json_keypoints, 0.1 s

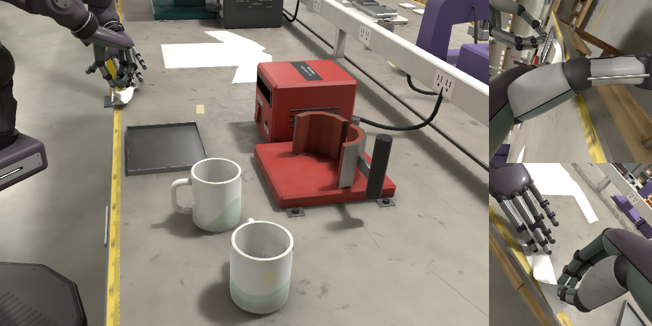R 257 400 941, 2 6 -100, 33 94 7, 0, tips 15 33 141, 21 45 142, 4 43 141, -12 42 136, -27 45 121. L 153 565 861, 44 19 -88, -66 73 -18, 114, tips 127 22 46, 23 -149 120, 5 -171 116, -18 -155 118, -41 -136 96. Camera 1119 -381 1366, -45 74 -50, 84 54 3
{"right": {"points": [254.4, 392.2, 1061.2, 253.9, 390.5, 940.8, 260.5, 409.3, 942.2], "thumb": [14.9, 33.2, 140.5], "index": [20.9, 45.4, 142.1], "middle": [4.4, 43.5, 141.2], "ring": [-12.3, 42.1, 136.0], "little": [-27.4, 44.8, 120.7]}, "left": {"points": [100.9, 543.1, 966.9, 108.9, 614.2, 849.5, 197.8, 516.5, 873.0], "thumb": [126.6, 21.9, 46.1], "index": [22.9, -148.7, 120.3], "middle": [4.7, -170.7, 116.2], "ring": [-17.6, -155.2, 118.4], "little": [-41.5, -136.0, 96.0]}}

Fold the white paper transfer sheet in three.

{"right": {"points": [255.0, 382.6, 1060.0, 257.3, 389.0, 939.8, 263.1, 408.0, 942.6], "thumb": [15.8, 48.7, 135.9], "index": [19.4, 35.6, 137.7], "middle": [4.7, 38.5, 138.7], "ring": [-12.3, 42.9, 136.0], "little": [-27.4, 45.0, 120.7]}, "left": {"points": [102.1, 542.4, 965.6, 109.0, 614.8, 848.9, 198.1, 516.9, 870.6], "thumb": [126.8, 21.6, 46.3], "index": [24.6, -145.5, 123.2], "middle": [4.6, -171.0, 116.4], "ring": [-18.1, -159.0, 113.6], "little": [-41.5, -136.8, 95.2]}}
